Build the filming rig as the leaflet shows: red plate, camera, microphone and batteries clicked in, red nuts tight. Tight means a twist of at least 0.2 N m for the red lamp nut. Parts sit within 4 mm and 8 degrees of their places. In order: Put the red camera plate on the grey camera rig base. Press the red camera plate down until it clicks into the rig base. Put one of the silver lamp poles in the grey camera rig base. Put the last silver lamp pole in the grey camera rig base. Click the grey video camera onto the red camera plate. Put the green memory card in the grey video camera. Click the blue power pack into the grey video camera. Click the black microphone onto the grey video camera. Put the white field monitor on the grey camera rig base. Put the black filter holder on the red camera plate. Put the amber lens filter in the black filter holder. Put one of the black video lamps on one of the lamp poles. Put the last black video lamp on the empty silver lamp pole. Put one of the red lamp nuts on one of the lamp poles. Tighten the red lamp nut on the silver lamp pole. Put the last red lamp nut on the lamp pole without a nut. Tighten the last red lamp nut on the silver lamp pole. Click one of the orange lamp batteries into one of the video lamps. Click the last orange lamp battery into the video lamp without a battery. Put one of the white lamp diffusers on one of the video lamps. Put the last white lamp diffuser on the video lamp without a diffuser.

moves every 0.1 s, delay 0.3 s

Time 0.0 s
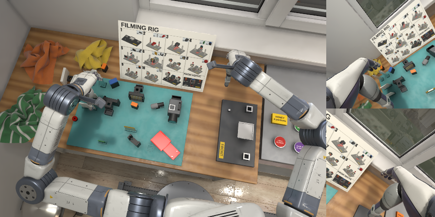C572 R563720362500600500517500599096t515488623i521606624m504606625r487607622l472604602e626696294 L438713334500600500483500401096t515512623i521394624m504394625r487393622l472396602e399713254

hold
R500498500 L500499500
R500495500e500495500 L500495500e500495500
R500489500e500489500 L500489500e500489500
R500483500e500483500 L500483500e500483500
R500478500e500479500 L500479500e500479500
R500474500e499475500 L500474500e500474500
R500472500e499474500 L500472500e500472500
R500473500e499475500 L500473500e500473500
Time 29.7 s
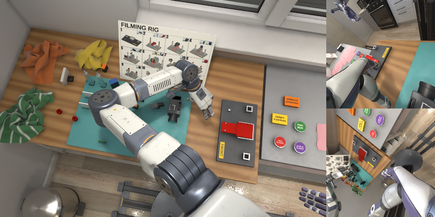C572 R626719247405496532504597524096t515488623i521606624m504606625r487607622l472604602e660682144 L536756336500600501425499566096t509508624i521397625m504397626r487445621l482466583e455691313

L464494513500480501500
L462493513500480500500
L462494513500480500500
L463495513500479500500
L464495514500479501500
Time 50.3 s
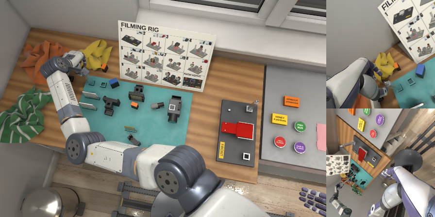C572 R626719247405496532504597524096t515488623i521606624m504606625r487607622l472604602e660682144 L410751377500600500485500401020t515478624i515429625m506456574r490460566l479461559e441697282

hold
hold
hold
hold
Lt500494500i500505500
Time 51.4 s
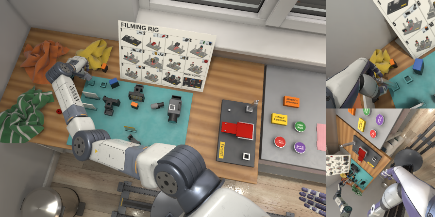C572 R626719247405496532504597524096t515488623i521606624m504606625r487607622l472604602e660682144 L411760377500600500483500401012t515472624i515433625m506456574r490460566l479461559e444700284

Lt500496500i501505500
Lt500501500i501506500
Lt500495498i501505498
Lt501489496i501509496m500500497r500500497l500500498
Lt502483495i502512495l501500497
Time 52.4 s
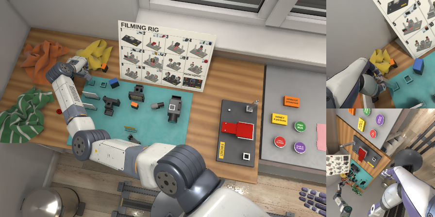C572 R626719247405496532504597524096t515488623i521606624m504606625r487607622l472604602e660682144 L411760377500600500484500401003t515466624i516441625m506456571r490460563l479461557e444700284

L500498500
L499489500m500500497r500499497l500499498
L500477499
L507462496m500500497l500499498
L517454492e485488475
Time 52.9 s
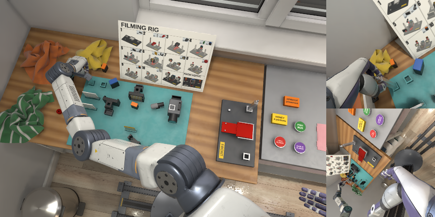C572 R626719247405496532504597524096t515488623i521606624m504606625r487607622l472604602e660682144 L411759377500600500483500401003t515467624i516441625m507456567r490460559l479460554e444699284

L533460485t502487496m500499498r500499499l500499499
L546474480
L554489479
L558496481499500499500r500498499
L560499483
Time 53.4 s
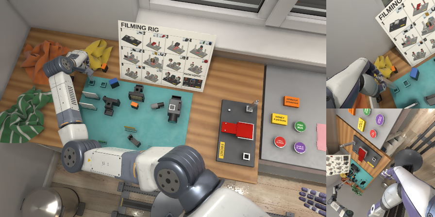C572 R625719247405496532504597524096t515488623i521606624m504606625r487607622l472604602e660682144 L419742374499600500484500401003t515467624i516441625m507455563r490459557l478459551e439696275

L560499485
L560500486500500499500
L560501486
L560501487
L561500489
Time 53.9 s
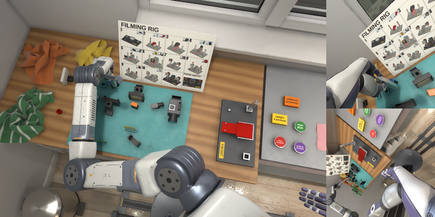C572 R626719247405496532504597524096t515488623i521606624m504606625r487607622l472604602e660682144 L447740365499600500484500401004t515467624i516441625m507455563r490457556l478458551e441700261

L561500492
L560500493
L561499492
L561498490
L561498489
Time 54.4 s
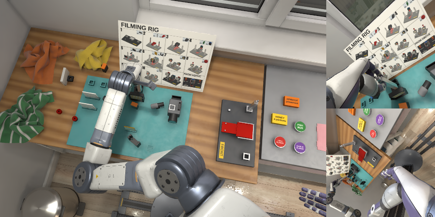C572 R626719247405496532504597524096t515488623i521606624m504606625r487607622l472604602e660682144 L476741360500600500484500401004t516467624i516441625m507455563r490457556l478458551e445706259

L560499489
L559498488
L559498487
L560498484
L559499482
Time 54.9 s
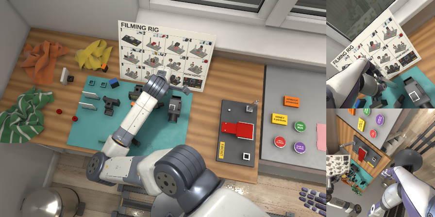C572 R626719247405496532504597524096t515488623i521606624m504606625r487607622l472604602e660682144 L505740356500600500484500401004t516467624i516441625m507455563r490457556l478458551e453714266

L558499480
L557499478
L556499475
L555500472499499499500
L553500468e542516508
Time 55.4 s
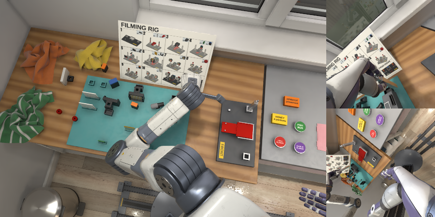C572 R626719247405496532504597524096t515488623i521606624m504606625r487607622l472604602e660682144 L536739347500600500484500401004t516467624i516441625m507455563r490457556l478458551e469725279

L551500465
L549499460
L545499458
L541499455
L538500453
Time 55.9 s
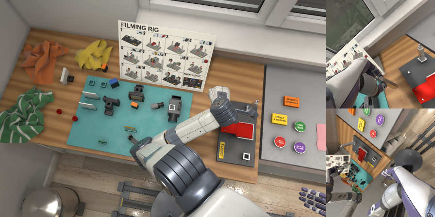C572 R626719247405496532504597524096t515488623i521606624m504606625r487607622l472604602e660682144 L560739333501600500485500401004t516467624i516441625m507455563r490457556l478458551e486731282

L535500450e534507483
L532500448e532505482
L530499447e531504479
L529500448e530503472
L528506452
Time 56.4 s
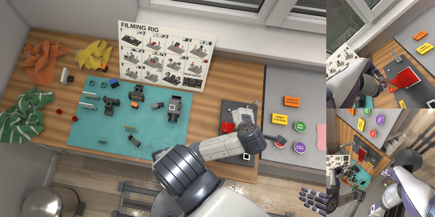C572 R626719247405496532504597524096t515488623i521606624m504606625r487607622l472604602e660682144 L580739308501600500485500401004t516467624i516441625m507455563r490457556l478458551e507737275

L526513458
L517520474
L507522489
L501519499
L499512500
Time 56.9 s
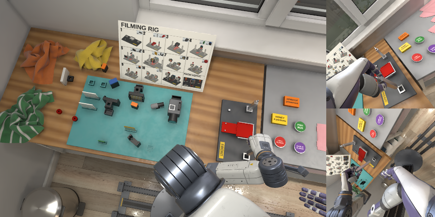C572 R626719247405496532504597524096t515488623i521606624m504606625r487607622l472604602e660682144 L592742288501600500485500401004t516467624i516441625m507455563r490457556l478458551e517738264

L499505500
L500502500
hold
hold
hold
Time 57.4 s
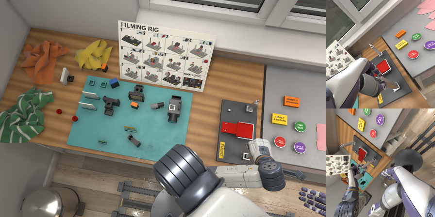C572 R625719248405496532504597524096t515488623i521606624m504606625r487607622l472604602e660682144 L593749287501600499485499401004t516467624i516441625m507455563r490457556l478458551e514738261

hold
hold
L499501499502500501500
L499502499503500501500
L498503499504500500500
L498503499503500500500
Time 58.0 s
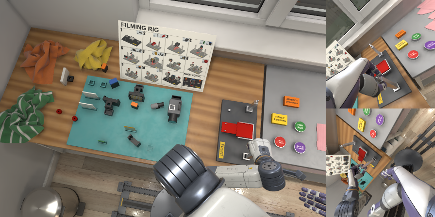C572 R626719247405496532504597524096t515488623i521606624m504606625r487607622l472604602e660682144 L593749287501600499485499401004t516467624i516441625m507455563r490457556l478458551e514738261

L498503499502500500500
hold
L500503500
L500504500
L500506500
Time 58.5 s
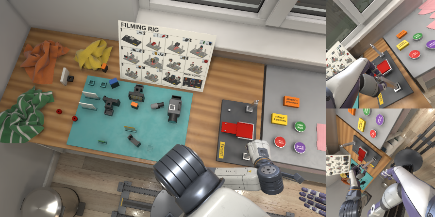C572 R626719247405496532504597524096t515488623i521606624m504606625r487607622l472604602e660682144 L592750287500600504485504401004t516467624i516441625m507455563r490457556l478458551e513738262

L500506500
L500506499
L500505499
L500505499
L500505500
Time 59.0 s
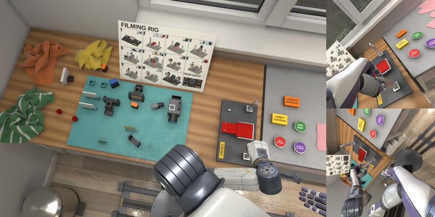C572 R626719247405496532504597524096t515488623i521606624m504606625r487607622l472604602e660682144 L592753287500600504485504401004t516467624i516441625m507455563r490457556l478458551e511738261

L500505500
L500506500e497500503
L500506500
L500506500
L500505500
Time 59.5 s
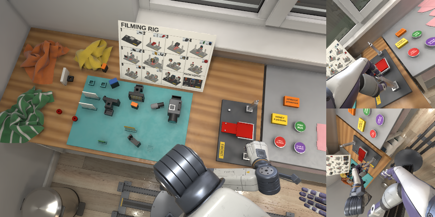C572 R626719247405496532504597524096t515488623i521606624m504606625r487607622l472604602e660682144 L592755287500600504485504401004t516467624i516441625m507455563r490457556l478458551e510738261

L499504500
L499503500
hold
hold
L500500500
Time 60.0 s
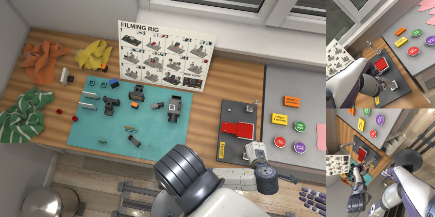C572 R626719247405496532504597524096t515488623i521606624m504606625r487607622l472604602e660682144 L592757287500600504485504401004t516467624i516441625m507455563r490457556l478458551e509738262

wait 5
Lt501491498i501510497
L501499500t500497499i500503499
L501498500t500501500i500499500
L500496500t500503500i500497500
L500490500t500505500i500494500m500500501
L500482500t500508500i500491500m500500502r500501502l500500503
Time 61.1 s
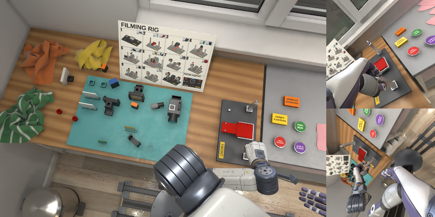C572 R626719247405496532504597524096t515488623i521606624m504606625r487607622l472604602e660682144 L592757287500600504485504401004t516467624i516441625m507455563r490457556l478458551e509738261

L501472499t500506500m500501507r500502506l501502505
L499467502500501500500i500496500m500500506r500502504l500501503
L494472517500506500500m500500506r500503504l501502505
L487482535500512500500m499501505r500502503e485499531
L483494547500517500500r500501503e470496541
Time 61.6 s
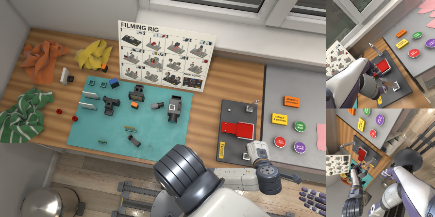C572 R626719247405496532504597524096t515488623i521606624m504606625r487607622l472604602e660682144 L592751287500600504485504401017t515475624i516431625m507455566r490458558l478459554e512738261

L481501550499519500500m500500502r500500502l500500502
L479506545499520500500m500500501r500500502
L476507540499521500500i499501500
L473507534500521500500m500500501r500499501
L470508531500521500500r500499501
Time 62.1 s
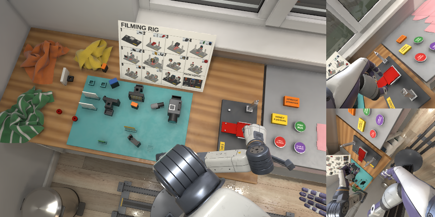C572 R626719248405496532504597524096t515488623i521606624m504606625r487607622l472604602e660682144 L587744302501600504466504406018t515476624i516430625m506457573r490461564l479461559e505736274

L467507527500520500500
L464506524499520500500e437459528
L462505519499520500500
L460505516499520500500
L459505513499520500500
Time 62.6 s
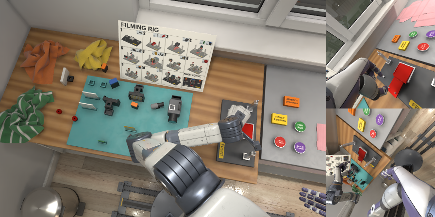C572 R626719247405496532504597524096t515488623i521606624m504606625r487607622l472604602e660682144 L572747319501600502433502426017t515476624i515431626m506457574r491460566l479461560e472722291

L458506513499521500500
L458506512499521500500
L457506512500521500500
L458506511500520500500e476438508
L458507510499520500500e482454499
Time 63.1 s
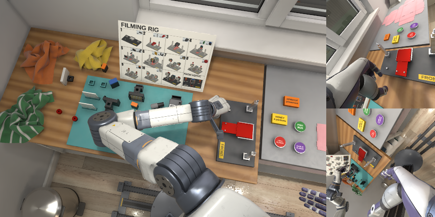C572 R626719247405496532504597524096t515488623i521606624m504606625r487607622l472604602e660682144 L554750326501600501414501449017t515476624i515431626m506457574r491460566l479461560e451699299

L457507512499520501500e486472491
L457507514500520501500e489489485
L460507517500520501500e491508479
L463508518500521500500e496522479
L467511519500519500500e501530482
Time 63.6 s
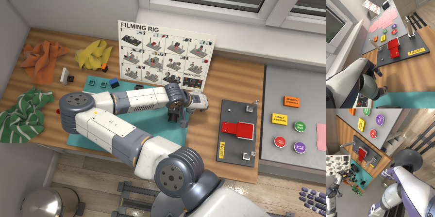C572 R626719247405496532504597524096t515488623i521606624m504606625r487607622l472604602e660682144 L531753332501600500401501485017t515476624i515431626m506457574r491460566l479461560e438671300

L472515517500516500500e505530488
L482517511500510501500e506522495
L492516505500505501500e505513500
L498510501
hold
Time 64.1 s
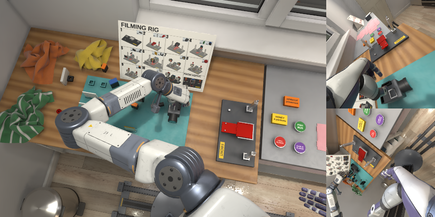C572 R626719247405496532504597524096t515488623i521606624m504606625r487607622l472604602e660682144 L516757340501600500401501512017t515476624i515431626m506457574r491460566l479461560e437681293

hold
hold
Lt500503501i500495501m500500504
Lt499514502i501484502m499496521
Lt500527501i504473501m498473543
Lt500531498i508471498m497452545
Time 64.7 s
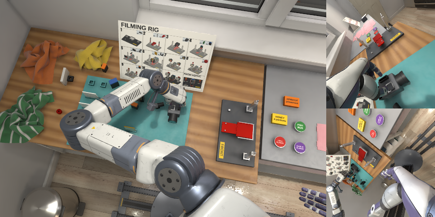C572 R626719247405496532504597524096t515488623i521606624m504606625r487607622l472604602e660682144 L514761341500600500401500516017t515476624i515431626m506457574r491460566l479461560e439685293

Lt500523496i506480496m501443527
Lt500511497i505491497m502464507
Lm502481500
hold
hold
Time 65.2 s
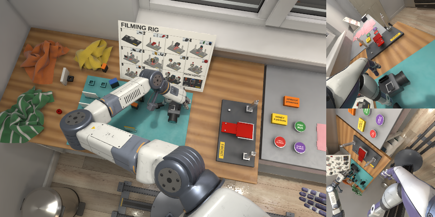C572 R626719247405496532504597524096t515488623i521606624m504606625r487607622l472604602e660682144 L514761341500600500401500516088t515508624i522398625m504412625r491460566l479461560e439684293

hold
hold
L500511500t500490502i500503500m500506500
L500522500i500509500m500512500
L499529500m500511500
L499527500t500496500m501504500
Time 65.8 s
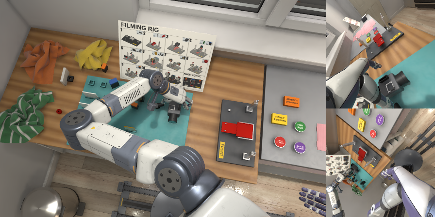C572 R626719247405496532504597524096t515488623i521606624m504606625r487607622l472604602e660682144 L514762341500600500401500516096t515510623i523400626m506395626r491460566l479461560e439685293

L500521500t500497500m501505500
L500515500t500497500i500501500m500504500
L500508500t500501500i500499500m500500499
Lt500493501i500503500m500502500r500500499l500500499
Lt500498500i500501500m500501500r499500500l501500500
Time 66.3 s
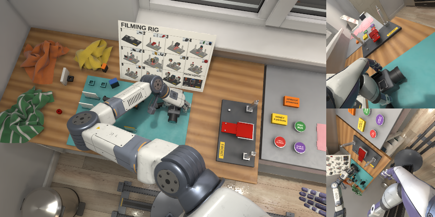C572 R626719247405496532504597524096t515488623i521606624m504606625r487607622l472604602e660682144 L514774341500600500401500516077t515500625i523408626m507408625r491460566l479461560e442691294

Lt500493500i500502500m500505500l500500499
Lt501485499i500507500m500509499r500500498l500500498
Lt500499499i500503499m500505500r500500501l500500501
Lt500499499i500503499m500505500l500500501
Lt499505500i500504500m500505501
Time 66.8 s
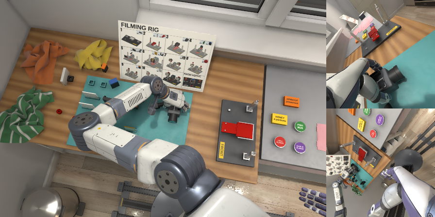C572 R626719247405496532504597524096t515488623i521606624m504606625r487607622l472604602e660682144 L514775341500600500401500516069t515495625i523410626m506411625r490460565l479461559e442691293

Li500506500
Lt500502500i500506500m500505500
Li500505500m500499500
Lt500494500i500502500m500503499r500500499l501500499
Lt501485500i500505500m500506499r500500497l501500497
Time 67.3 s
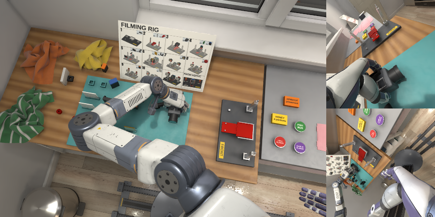C572 R626719247405496532504597524096t515488623i521606624m504606625r487607622l472604602e660682144 L514775341500600500401500516060t515494625i523418625m506419626r490460566l478461560e442691293

Lt501477498i499509499m500511498
Lt501476496i499512498m500512497r500500497
Lt501474496i499515498m499515497r500500497l501500498
Lt502474495m499515496l501499498
Lr500500497l501499498
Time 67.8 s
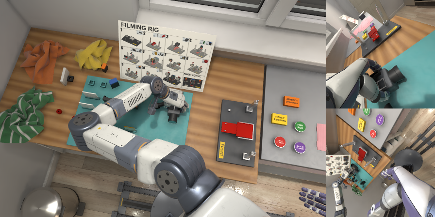C572 R626719247405496532504597524096t515488623i521606624m504606625r487607622l472604602e660682144 L514775341500600500401500516053t515489625i523421625m507421625r490460563l479461557e442691293

Lr500500497l500500498
hold
L500499501r500499497l500500498
L500494501
L501487501
L504475500500505500500r500499499l500499499e496485507
L508466499500512500500e497481513
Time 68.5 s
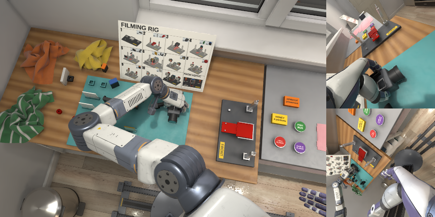C572 R626719247405496532504597524096t515488623i521606624m504606625r487607622l472604602e660682144 L514775341500600500401500516052t515489624i523422625m506422625r490460559l479460553e442691293

L516463496500517500500e501481520
L523469491500519500500r499499499l500499499e506485524
L530477489500520500500e512488529
L533484488500520500500e517491532
L535490488500520500500
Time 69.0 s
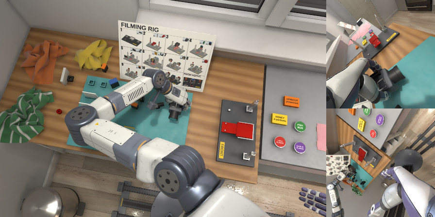C572 R625719247405496532504597524096t515488623i521606624m504606625r487607622l472604602e660682144 L517763341500600500404500529052t515489624i523422625m506422625r490459557l478459552e441685298

L536495487500520500500
L536496487500520499500
L536496487500520499500
L536496487499520500500
L537497487500520500500
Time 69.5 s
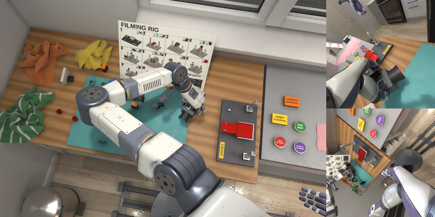C572 R626719248405496532504597524096t515488623i521606624m504606625r487607622l472604602e660682144 L532757335499600500419499559052t515489624i523422625m506422625r490458556l478458551e449682312

L537497487500520500500t500473496m500514497r500499500
L536497487500520499500
L536497487500520500500
L536497487500520500500
L536497487500520500500
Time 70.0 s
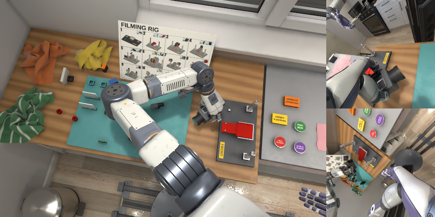C572 R626719248405496532504597524096t515488623i521606624m504606625r487607622l472604602e660682144 L549756329500600500443500582052t515489624i523422625m506422625r490458556l478458551e465695319

L535497487500520499500
L536497486500520500500t503472495
L536497485500520500500
L537496486500520500500
L536497487500520500500
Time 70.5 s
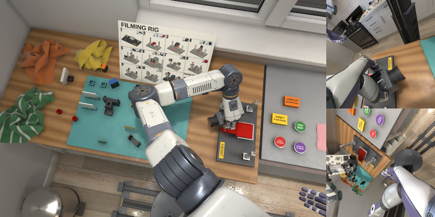C572 R626719248405496532504597524096t515488623i521606624m504606625r487607622l472604602e660682144 L568755322500600500477500597052t514489625i524422625m507422626r490457556l478458551e492707324

L536500487500519500500e548497504
L532504488500516500500e542494504
L522509492500510500500e528496501
L510512495
L502508498500501499500
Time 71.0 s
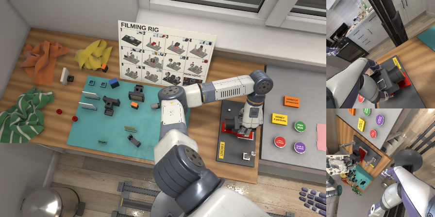C572 R626719247405496532504597524096t515488623i521606624m504606625r487607622l472604602e660682144 L584754317500600500506500600052t515489625i524422625m507422626r490457556l478458551e511709325

hold
L500499500
hold
hold
L500499500
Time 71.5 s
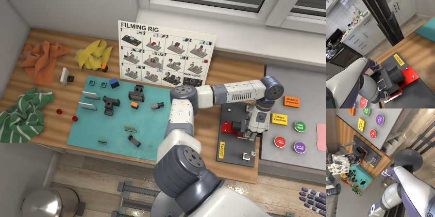C572 R626719248405496532504597524096t515488623i521606624m504606625r487607622l472604602e660682144 L590758315500600500516500599052t515489625i524422625m507422626r490457556l478458551e519708325

hold
L500500500
L501502501
L502503501500501500500
L502503501
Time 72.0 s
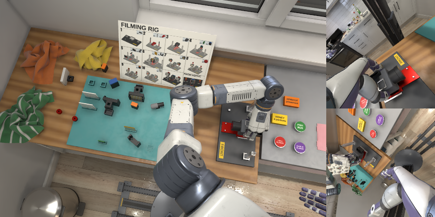C572 R626719247405496532504597524096t515488623i521606624m504606625r487607622l472604602e660682144 L590759315501600500516500599052t515489625i524422625m507422626r490457556l478458551e519709325

L501503500
L500504500
L500505500
L500505500
L500507500
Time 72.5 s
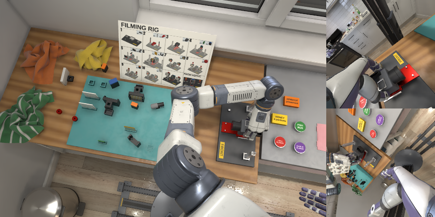C572 R626719247405496532504597524096t515488623i521606624m504606625r487607622l472604602e660682144 L591760315501600500517500599052t515489625i524422625m507422626r490457556l478458551e520709325

L500508500500500500500
L501499501
L500498501
hold
L500500500
